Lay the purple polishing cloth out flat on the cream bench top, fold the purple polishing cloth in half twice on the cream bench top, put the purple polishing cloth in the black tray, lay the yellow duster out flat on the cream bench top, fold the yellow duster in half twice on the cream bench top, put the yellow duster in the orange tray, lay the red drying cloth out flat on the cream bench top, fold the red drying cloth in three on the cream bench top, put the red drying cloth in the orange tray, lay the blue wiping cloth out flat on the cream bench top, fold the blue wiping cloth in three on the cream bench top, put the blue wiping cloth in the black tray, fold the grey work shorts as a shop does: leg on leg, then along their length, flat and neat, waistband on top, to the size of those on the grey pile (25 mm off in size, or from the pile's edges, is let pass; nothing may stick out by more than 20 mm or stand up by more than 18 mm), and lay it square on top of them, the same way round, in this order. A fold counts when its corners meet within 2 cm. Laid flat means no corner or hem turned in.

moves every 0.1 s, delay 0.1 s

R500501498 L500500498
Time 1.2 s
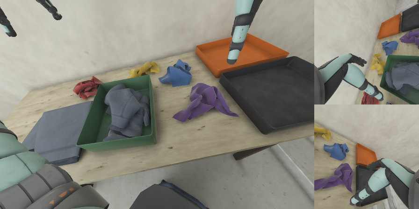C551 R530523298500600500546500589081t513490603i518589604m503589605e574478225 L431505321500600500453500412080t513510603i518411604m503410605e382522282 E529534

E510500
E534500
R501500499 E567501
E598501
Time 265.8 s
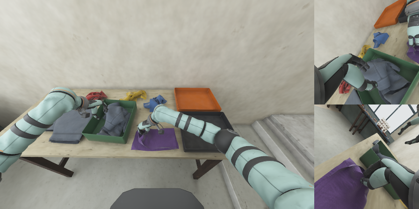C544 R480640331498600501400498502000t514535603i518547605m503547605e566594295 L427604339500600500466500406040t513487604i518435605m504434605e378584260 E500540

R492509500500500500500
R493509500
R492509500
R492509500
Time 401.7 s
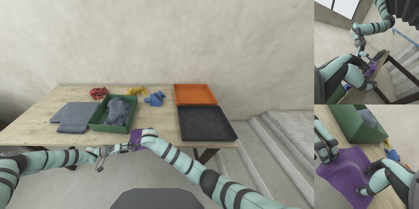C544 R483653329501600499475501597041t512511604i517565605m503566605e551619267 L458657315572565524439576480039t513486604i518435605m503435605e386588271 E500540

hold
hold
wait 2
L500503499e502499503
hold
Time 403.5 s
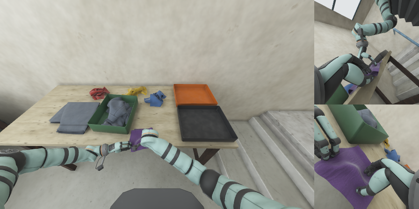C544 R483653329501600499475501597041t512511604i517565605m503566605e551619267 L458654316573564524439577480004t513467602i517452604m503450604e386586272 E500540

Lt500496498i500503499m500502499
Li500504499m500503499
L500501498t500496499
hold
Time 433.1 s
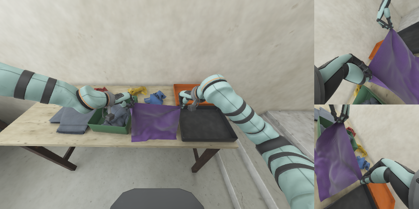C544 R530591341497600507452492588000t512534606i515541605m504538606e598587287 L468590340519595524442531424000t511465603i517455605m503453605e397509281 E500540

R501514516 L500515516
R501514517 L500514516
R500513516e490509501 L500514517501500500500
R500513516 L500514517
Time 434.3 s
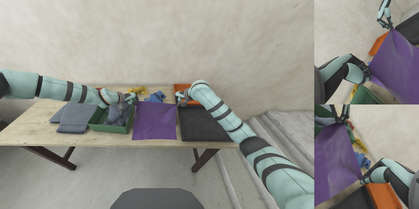C544 R530609364497600507452493588000t512534606i515542605m504538606e588594288 L468609363519595524442531425000t511465603i517455605m503453605e402530295 E500540

R500514517 L500514516
R501514517 L500515516
R501514516 L499515516
R500513515 L499513516
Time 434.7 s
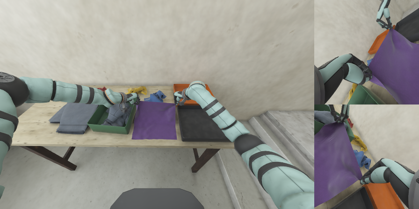C544 R530616372497600507452493588000t512534606i515542605m504538606e584594290 L468615371519595524442531425000t511465603i517455605m503453605e405537299 E500540

R500512514 L500511514
R501511513 L500510513
R501509513 L501510512
R501508512 L500510511
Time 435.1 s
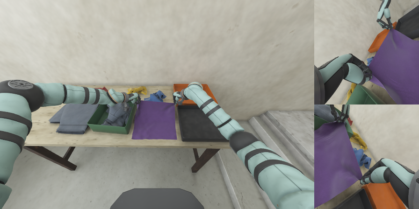C544 R530621378497600507452493588000t512534606i515542605m504538606e580593293 L468620377519595524442531425000t511465603i517455605m503453605e408544301 E500540

R501508511 L499509511
R500506510 L500508509
R500505507 L500505506
R501502503
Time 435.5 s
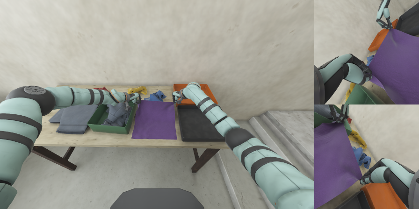C544 R530624383497600507452492588000t512534606i515542605m504538606e576591295 L468624382519595524442531425000t511465603i517455605m503453605e412550303 E500540

R501500500 L500501500
hold
L499500499
hold
hold
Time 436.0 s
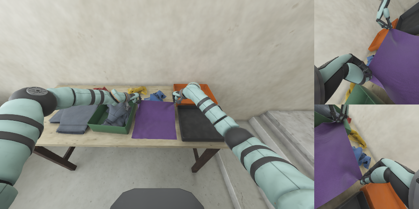C544 R530624384497600507452492588000t512534606i515542605m504538606e576591295 L468624382519595524442531425000t511465603i517455605m503453605e412551303 E500540

hold
R500497497500497500500 L500497498499503501500
R500493495500493500500 L500493496499506502500
R501489494500488500500 L500489494498509503500
R501486493499485499500 L500487493497512504500e500490500
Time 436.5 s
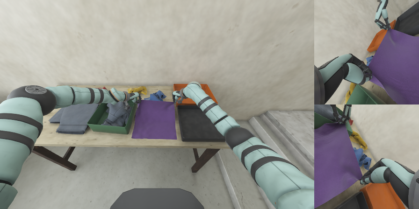C544 R530623383497600507448492585000t512534606i515541605m504538606e577590295 L468622382519596523438529427000t511465603i517455605m503453605e412550303 E500540

R501485492499484499500 L500485494497513504500
R500485492499483499500 L500485494497513504500
R500484492499483499500 L500484493497513504500
R501484491499483499500 L500484493497513504500
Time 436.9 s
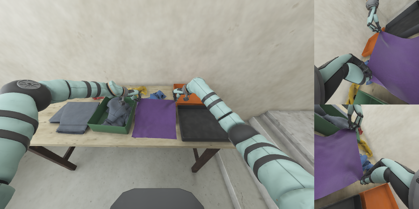C544 R530616380497600505429494570000t511535606i515541605m504538605e579586297 L468616379516597515424522440000t511465603i517455605m503454605e412545303 E500540

R501485491499484499500 L501484493497513504500
R501485492498484500500 L501484493497513504500
R501485493498483500500 L501484493497513504500
R500484493499484499500 L501485493497513504500
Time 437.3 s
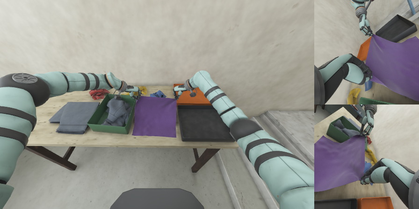C544 R531609377497600503414496550000t510535606i515541605m504537605e579582299 L468609376513599508412515455000t512465603i517455605m503454605e414540303 E500540

R500483492500484498500 L500484493498514504500
R500482492500484497500 L499483493500515505500
R500482493499484497500 L500482493500515505500
R500483493499484497500 L500483493500515505500
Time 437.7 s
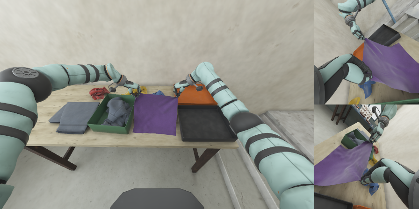C544 R531601374499600502404498527000t510535605i515541605m504537605e577575302 L468601373507600504403508475000t512464603i517455605m503455604e417537304 E500540

R500483492500484498500 L500482493500516505500
R501483492500484498500 L500482492500516505500
R501483493500484497500 L500482492500515505500
R500482493500484497500 L500482492500515506500
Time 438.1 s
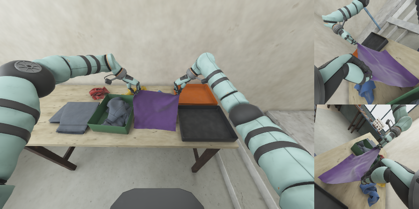C544 R531594371501600502400501502000t509536605i515541605m504537605e574568305 L467593370500600503400500499000t512464603i517455605m503455604e422533305 E500540

R500482492500483497500 L499483492500515506500
R500483492500484497500 L499484492500515505500
R500483492500484497500 L499482492500515505500
R501484493500484497500 L499483492500515505500
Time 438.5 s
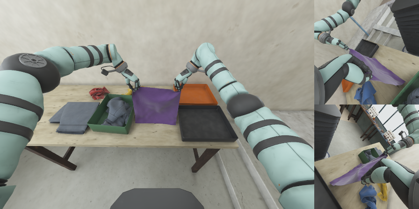C544 R531586369505600503403506477000t509536605i515540605m504537605e569559308 L466585368493600505403492522000t512464603i517455605m503455604e428530305 E500540

R501487494500487498500 L499487494500512504500
R500490495500491498500 L500491495499509503500
R500495496 L500495496
L500499497500501501500
